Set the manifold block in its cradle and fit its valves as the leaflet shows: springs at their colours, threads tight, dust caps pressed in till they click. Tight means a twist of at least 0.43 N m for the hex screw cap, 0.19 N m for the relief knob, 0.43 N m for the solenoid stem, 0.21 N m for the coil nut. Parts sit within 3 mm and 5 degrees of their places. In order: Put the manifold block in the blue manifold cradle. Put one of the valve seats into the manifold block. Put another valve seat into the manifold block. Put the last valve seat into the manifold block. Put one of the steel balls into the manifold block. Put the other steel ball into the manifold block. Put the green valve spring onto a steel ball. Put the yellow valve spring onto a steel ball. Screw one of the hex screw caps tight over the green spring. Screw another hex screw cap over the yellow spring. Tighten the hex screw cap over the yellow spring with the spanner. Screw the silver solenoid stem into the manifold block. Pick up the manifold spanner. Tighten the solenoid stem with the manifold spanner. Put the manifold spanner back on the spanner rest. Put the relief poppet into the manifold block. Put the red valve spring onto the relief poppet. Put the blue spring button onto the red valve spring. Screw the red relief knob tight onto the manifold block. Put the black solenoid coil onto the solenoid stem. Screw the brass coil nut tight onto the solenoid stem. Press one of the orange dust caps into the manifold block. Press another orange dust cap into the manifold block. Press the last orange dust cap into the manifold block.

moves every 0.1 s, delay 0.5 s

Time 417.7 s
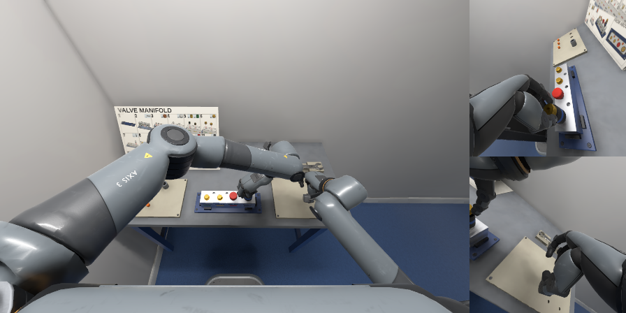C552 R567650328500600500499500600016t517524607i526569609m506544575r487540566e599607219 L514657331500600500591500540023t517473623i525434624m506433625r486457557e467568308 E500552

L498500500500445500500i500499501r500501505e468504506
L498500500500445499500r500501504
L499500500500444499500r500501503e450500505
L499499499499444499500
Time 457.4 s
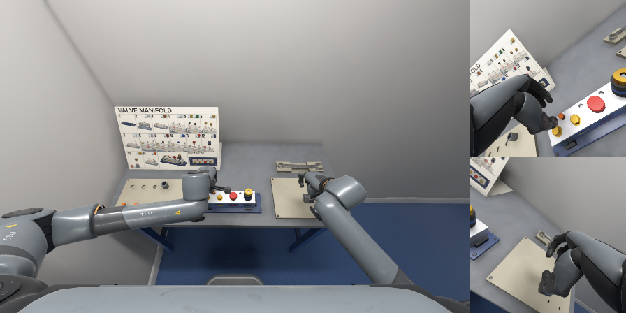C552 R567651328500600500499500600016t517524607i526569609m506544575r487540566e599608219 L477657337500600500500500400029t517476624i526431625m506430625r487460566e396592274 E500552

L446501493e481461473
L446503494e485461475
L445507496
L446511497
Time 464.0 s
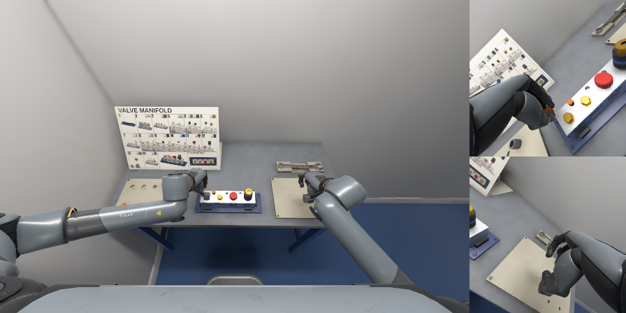C552 R567650328500600500499500600016t517524607i526569609m506544575r487540566e599608219 L469661337500600500478500402005t516465623i524444625m506443624r486458557e389586270 E500552

L502503500
L499502499
L500502499
L500501500
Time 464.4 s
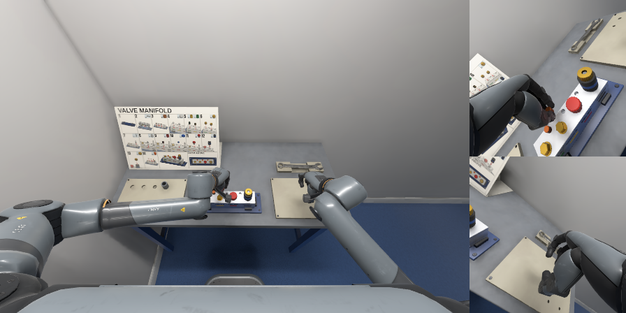C552 R567651328500600500499500600016t517524607i526569609m506544575r487540566e599608219 L489662337500600500463500407005t516465623i524444625m506443624r486458557e399592278 E500552

hold
hold
hold
hold
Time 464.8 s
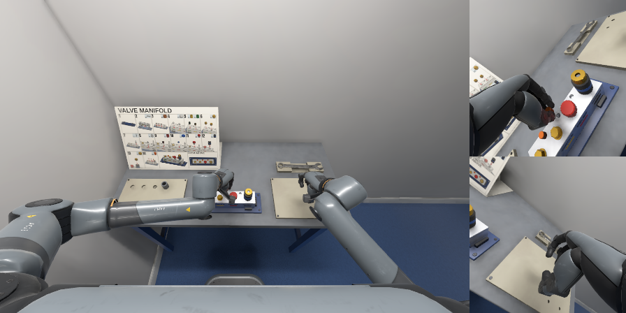C552 R567651328500600500499500600016t517524607i526569609m506544575r487540566e599608219 L492663337500600500461500408005t516465623i524444625m506443624r486458557e401593279 E500552

L500506500t504476490i499515494m500511495
L499512500t504474489i499515493
L499513500
L500510500r500499499
L500507500
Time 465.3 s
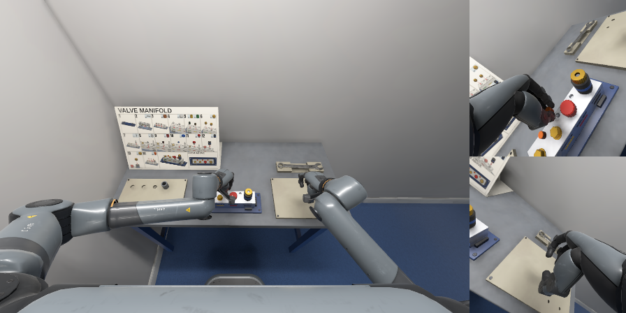C552 R567651328500600500499500600016t517524607i526569609m506544575r487540566e599608219 L492664337500600500461500408005t516465623i524444625m506443624r486458557e401593279 E500552

L500504500t504476491i499515494
L500503500
L500504500t504478491i499514494
L500504500t504479492i499514494m500510495
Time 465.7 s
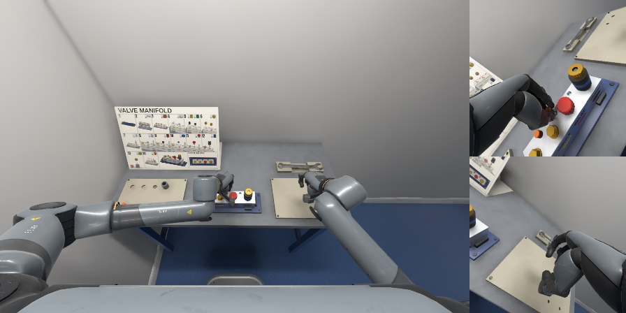C552 R567651328500600500499500600016t517524607i526569609m506544575r487540566e599608219 L491668337500600500461500408004t516465623i524444625m506443624r486458557e402595278 E500552

L499505500t503481493i499513495m500509496
L499505500t503482493m500508496
L499505500i499512495
L499506500t502483493
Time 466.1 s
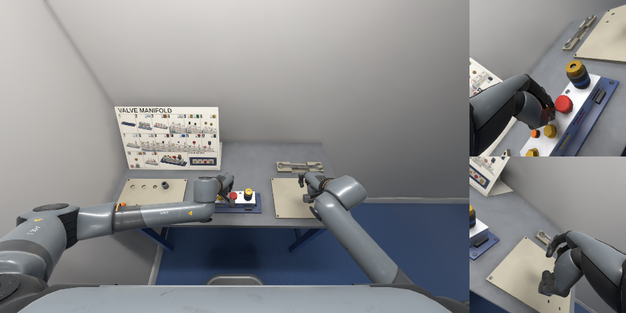C552 R567651328500600500499500600016t517524607i526569609m506544575r487540566e599608219 L492670337500600500461500408004t517464623i524444625m506443624r486457556e403596278 E500552

L499506500t502481493
L499506500t503477491i499514494m500509496
Lt504473489i499515494m500511495
Lt504473488i499515493
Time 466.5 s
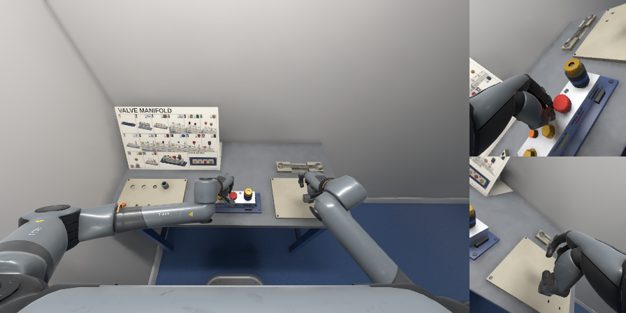C551 R567651328500600500499500600016t517524607i526569609m506544575r487540566e599608219 L492671337500600500461500408004t517465623i524444625m506443624r486457556e403597278 E500552

hold
Lt504474489
Li499515494
Lt503475490i499514494m500510495
L499504500t501488496i499507498m500505498
L499503500t500501500i500500499m500501500
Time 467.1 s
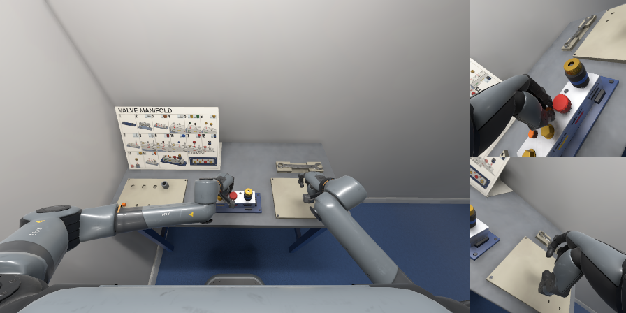C551 R567651328500600500499500600016t517524607i526569609m506544575r487540566e599608220 L492672337500600501461501408004t517465623i524445624m506444624r486457556e403597278 E500552

L499502500i500499500m500499500
Lt500501500i500498500m500498500
L499502500t500501500i500498500m500497500
Lt500503500i500497500m500496500
L499500500t500510500i501487500m500489500r500502504
L499497500t500512501i501485500r500503506e498496503
L499489500t500510501i501487500r500502507
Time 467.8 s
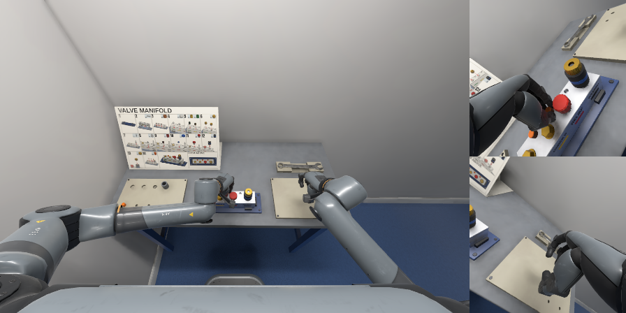C552 R567651328500600500499500600016t517524607i526569609m506544575r487540566e599608219 L492672337500600500461500408007t517467623i524443624m506443624r486457556e403597278 E500552

L500481500t500502500i500497500r500501506
L500472500t500498500i500502500r500500504
L500464500
L492464499500499500500i500502500r500500501
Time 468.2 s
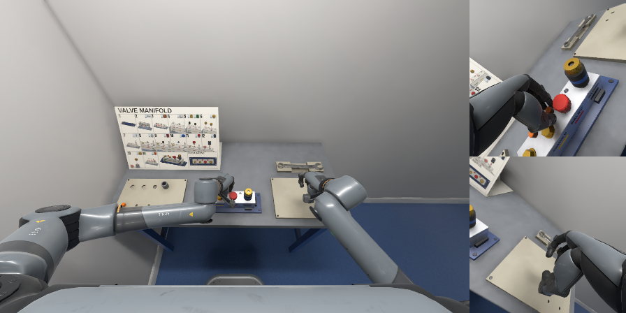C552 R567651328500600500499500600016t517524607i526569609m506544575r487540566e599608219 L492672337500600500461500408016t517470623i525439624m506437624r486457557e403597278 E500552

L478471498500497500500t500499500e479478496
L463482496500496500500
L453492495500495500500
L448499494499494500500
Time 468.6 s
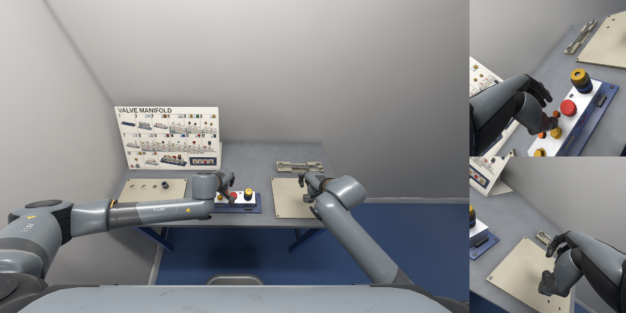C552 R567650328500600500499500600016t517524607i526569609m506544575r487540566e599608219 L492664337500600500461500408031t517478623i526429624m506430624r487460565e401594279 E500552

L447501494500494500500
L447501495500494500500e476471472
L447500495500495501500e479467474
L447500495500495501500e483467475
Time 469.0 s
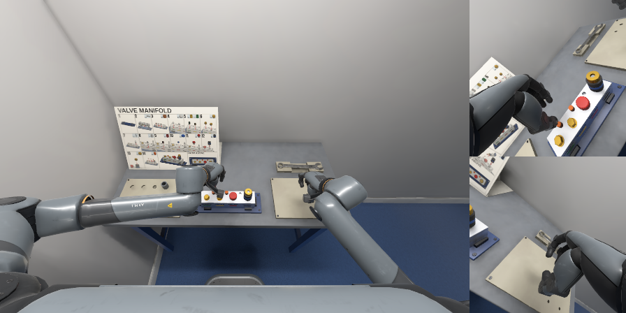C552 R567651328500600500499500600016t517524607i526569609m506544575r487540566e599608219 L483651336500600501464501407029t517476624i526431624m506430624r487460566e392585276 E500552

L447501495500494500500
L447502496500494500500
L447504496499494500500
L448508497499495500500
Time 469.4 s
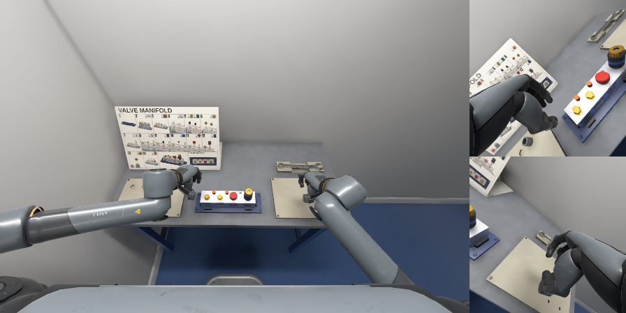C552 R567651328500600500499500600016t517524607i526569609m506544575r487540566e599608219 L457651333500600500474501403029t517476624i526431624m506430624r487460566e380574264 E500552

L449511499500495500500
L452512501500495500500
L455513501500496500500
L457513501500496500500
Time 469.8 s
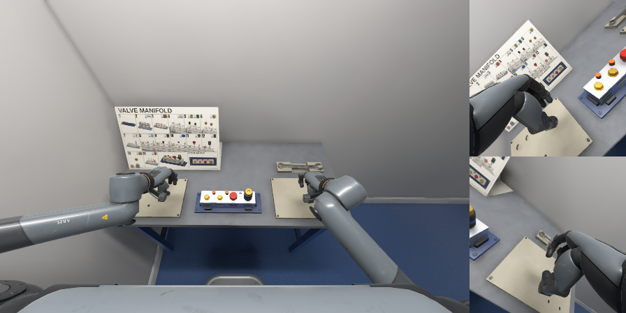C552 R567651328500600500499500600016t517524607i526569609m506544575r487540566e599608219 L434652331500600500482500402029t517476624i526431624m506430624r487460566e374561253 E500552

L458513500500496500500
L459512501500497500500
L459513501500497500500
L459513501501496501500
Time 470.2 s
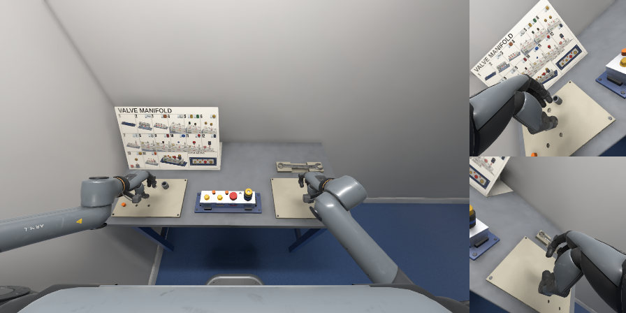C552 R567651328500600500499500600016t517524607i526569609m506544575r487540566e599608219 L413656331500600500489500401029t517476624i526431624m506430624r487460566e372553247 E500552

L459512500501496501500
L464511500500497500500
L472509501500498500500
L483505501500498500500
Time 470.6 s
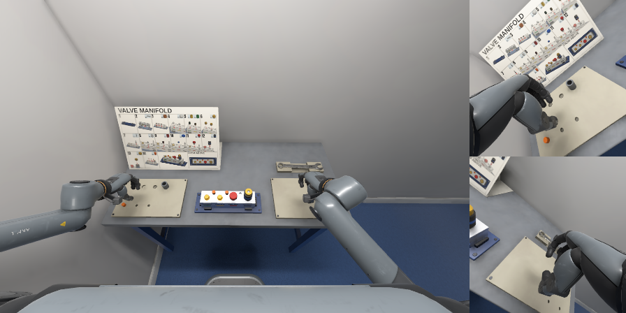C552 R567651328500600500499500600016t517524607i526569609m506544575r487540566e599608219 L394662331501600500494500400029t517476624i526431624m506430624r487460566e372554244 E500552

hold
L500500500
hold
hold
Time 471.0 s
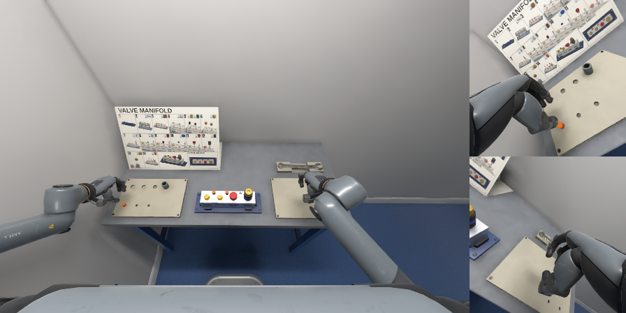C552 R567651328500600500499500600016t517524607i526569609m506544575r487540566e599608219 L378667331500600500499500400029t517476624i526431624m506430624r487460566e372559242 E500552

L500501500
L500509498
L500518496
L500527494
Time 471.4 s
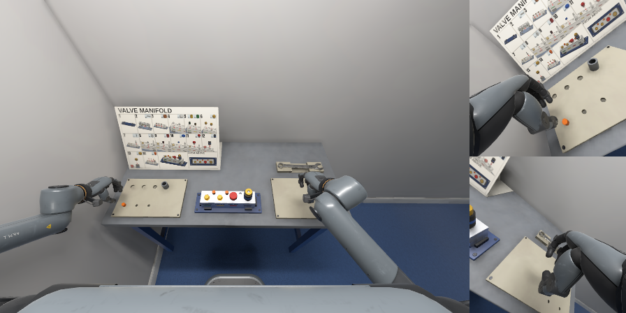C552 R567651328500600500499500600016t517524607i526569609m506544575r487540566e599608219 L375668331500600500500500400029t517476624i526431624m506430624r487460566e372560242 E500552

L501532493
L501529495
L500522498
L500512500
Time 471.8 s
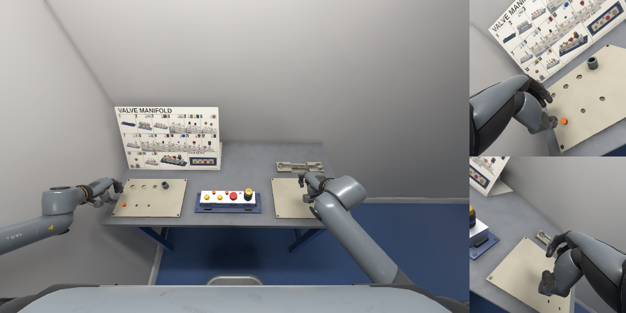C552 R567651328500600500499500600016t517524607i526569609m506544575r487540566e599608219 L375669331501600500500500400029t517476624i526431624m506430624r487460566e372561241 E500552

hold
hold
hold
hold
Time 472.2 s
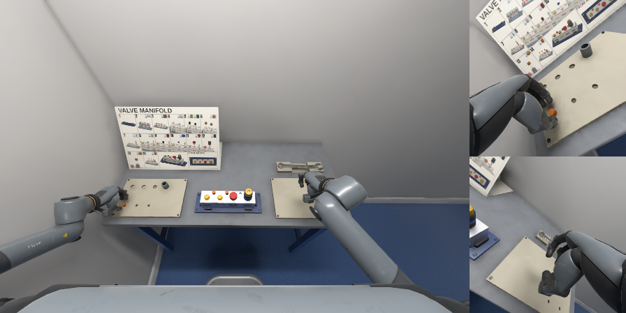C552 R567651328500600500499500600016t517524607i526569609m506544575r487540566e599608219 L376683328501600500500500400029t517476624i526431624m506430624r487460566e375573240 E500552

Lt500497500i500502500m500502500
Lt500495500i500504500m500504500
hold
Lt500496500i500504500m500504500
Lt500496500i500504500m500504500
Lt500496500i500504500m500504500
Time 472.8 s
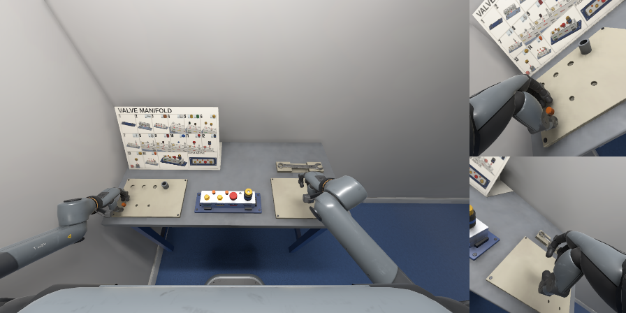C552 R567651328500600500499500600016t517524607i526569609m506544575r487540566e599608219 L376685328500600500500500400029t517476624i526431624m506430624r487460566e376576240 E500552

Lt500496500i500504500m500504500
Lt500496500i500504500m500504500
Lt500496500i500504500m500504500
Lt500501500i500504500m500504500
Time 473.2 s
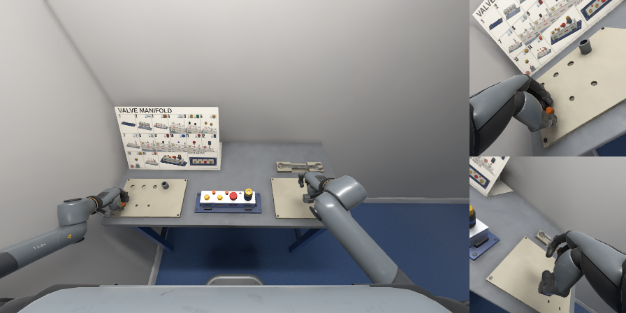C552 R567651328500600500499500600016t517524607i526569609m506544575r487540566e599608219 L376685328500600500500500400021t517472624i525434624m506434624r487460566e376576240 E500552

Lt500493498i500502499m500502499
Lt501485495i500505498m500504498r500500497
L500499500t502479492i499507497m500506496
L500494500t502482493i499508497m500507496r500500497
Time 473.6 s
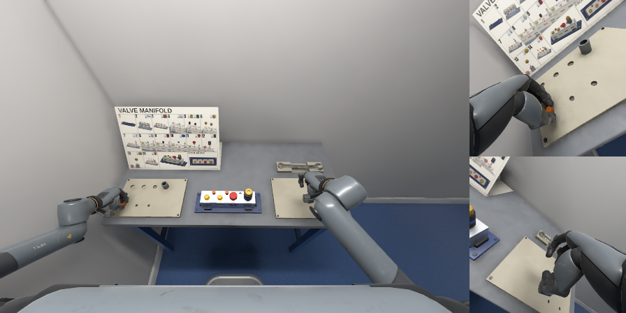C552 R567651328500600500499500600016t517524607i526569609m506544575r487540566e599608219 L376685328500600500500500400010t517466624i525440625m506440624r487460566e376576240 E500552

L500488500i499510497m500509496r500500497
L501482500t502484494r500500497
L504477500r500500497
L514470501i499510496r500500497
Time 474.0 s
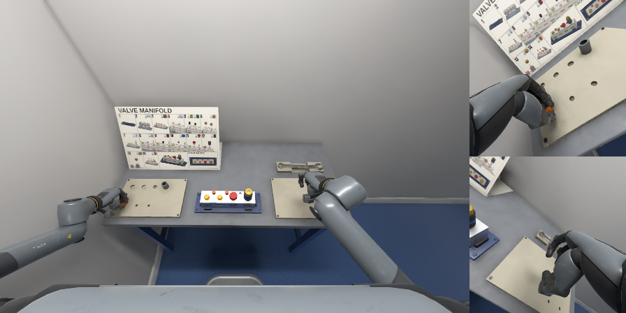C552 R567651328500600500499500600016t517524607i526569609m506544575r487540566e599608219 L376685328500600500500500400007t517466624i525441624m506442624r487460566e376576240 E500552

L527466502e494466506
L541473504e496472510
L550483506r500499499e499487514
L555490506e501498514
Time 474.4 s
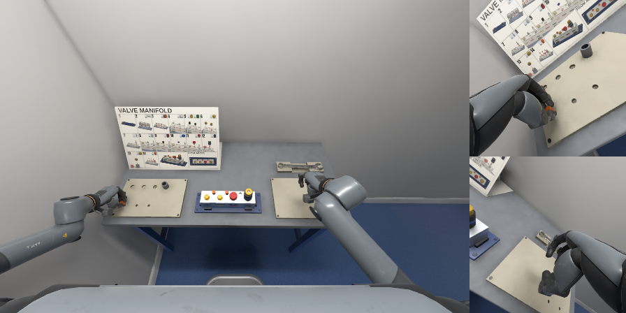C552 R567651328500600500499500600016t517524607i526569609m506544575r487540566e599608219 L376680328500600500500500400005t517463623i525441625m506441624r487460561e375572239 E500552

Re498501499 L555490507e502504513
L555492506r500499499e502509513
L555491506
L556490507
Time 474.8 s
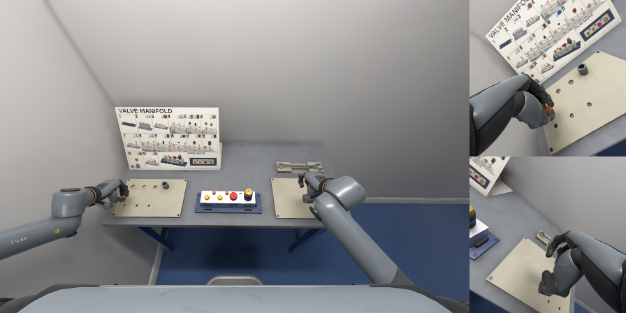C551 R567651328500600500499500600016t517524607i526569609m506544575r487540566e599608219 L386667330500600500500500400005t517463623i525442624m506442624r487460558e372560241 E500552

L557491506
L556492506500501500500
L555493505500502500500
L555495503500502500500e516529523
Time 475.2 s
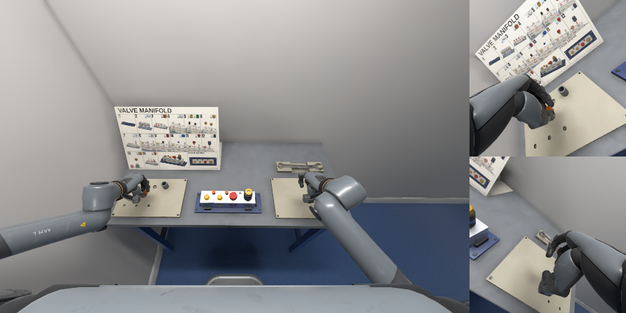C552 R567651328500600500499500600016t517524607i526569609m506544575r487540566e599608219 L410663332500600500500500400005t517463623i525442624m506442624r487458557e373560247 E500552

L556497502500503500500e519529525
L557498501500504500500e523530525
L556499500500504500500e527530524
L556500500500504500500e530528524
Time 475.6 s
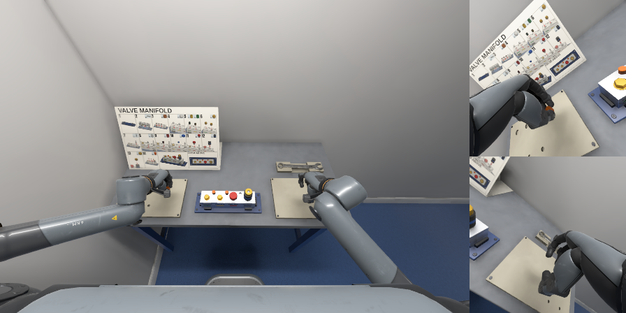C552 R567651328500600500499500600016t517524607i526569609m506544575r487540566e599608219 L434659335500600500500500400004t517463623i525442624m506442624r487458557e376571254 E500552

L556500500500504500500e533526525
L556499500500504500500e536523524
L556500500500504500500e538521523
L554500500500505500500e538517521
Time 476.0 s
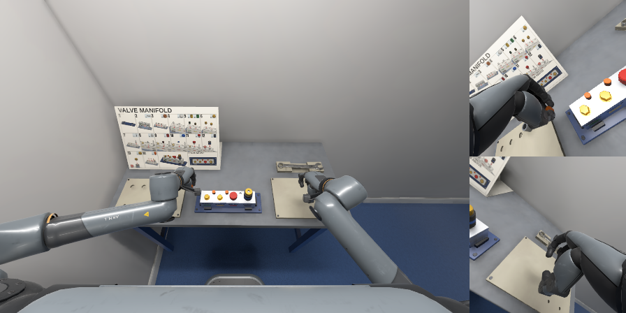C552 R567650328500600500499500600016t517524607i526569609m506544575r487540566e599608219 L459657336500600500496500400004t517463623i525442624m506442624r487458557e384583264 E500552

L550500500500504499500e537514519
L538503500501503499500e529509513
L523505500
L510505500500501500500
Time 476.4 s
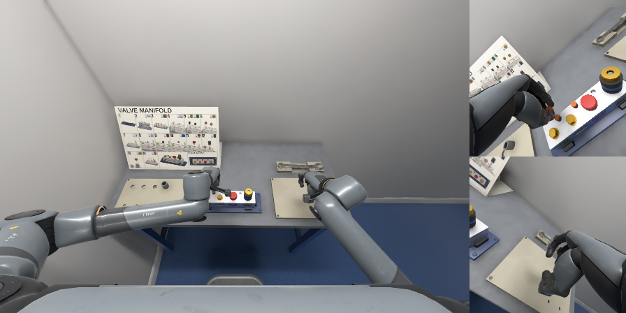C552 R567650328500600500499500600016t517524607i526569609m506544575r487540566e599608219 L483658336500600500490500401004t517463623i525442624m506442624r487458557e398595274 E500552

L502503500
L499502500
L499502500
hold
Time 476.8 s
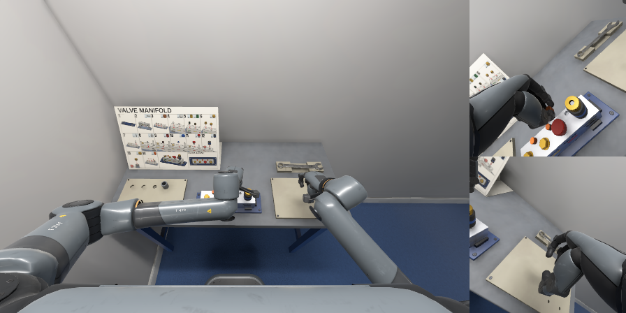C552 R567651328500600500499500600016t517524607i526569609m506544575r487540566e598608219 L504658336500600500484500401004t517463623i525442624m506442624r487458557e413601282 E500552

hold
hold
hold
hold
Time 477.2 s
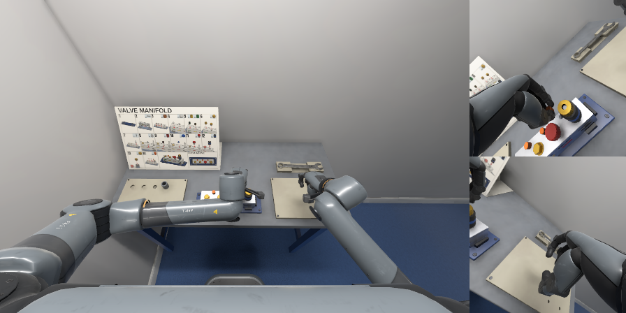C552 R567651328500600500499500600016t517524607i526569609m506544575r487540566e599608219 L507660336500600500483500401004t517463623i525442624m506442624r487458557e416602283 E500552

L500506500t504474489i499515494m500513493
L501512500t506465482i498519491m500518490
L501515499i498520491r500499500
L500515500
L500514500t505468483i498519491
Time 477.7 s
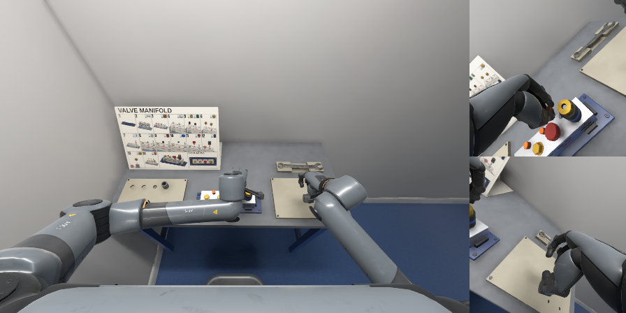C552 R567651328500600500499500600016t517524607i526569609m506544575r487540566e599608219 L506660336500600500483500401004t517463623i525442624m506442624r487458557e416602283 E500552

L500511499t505470485i499518492m500517491
L500507499t504472486i499517492m500516491
L500504500t504473487i499517493m500515492
L500503500t504474488i499516493
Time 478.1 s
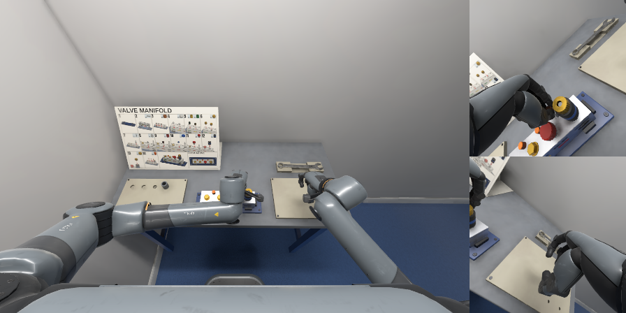C552 R567651328500600500499500600016t517524607i526569609m506544575r487540566e599608219 L507664336500600500483500401003t517462623i524442624m506442624r486458557e417603282 E500552

L500504500t504475489m500514493
L500504500
L500505500i499515494
L500505501t504475489
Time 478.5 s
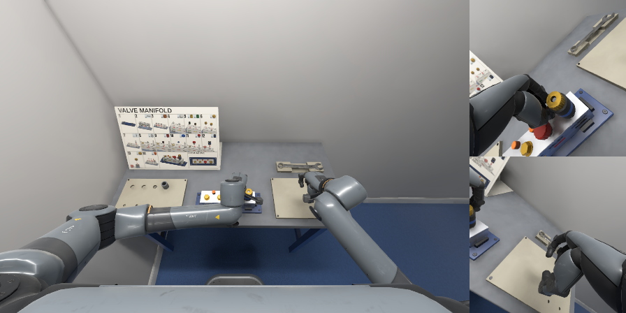C552 R567651328500600500499500600016t517524607i526569609m506544575r487540566e599608219 L507669336500600500483500401003t517462623i525442624m506442624r486457557e418605281 E500552

L500506501
L500506501
L500507501
hold
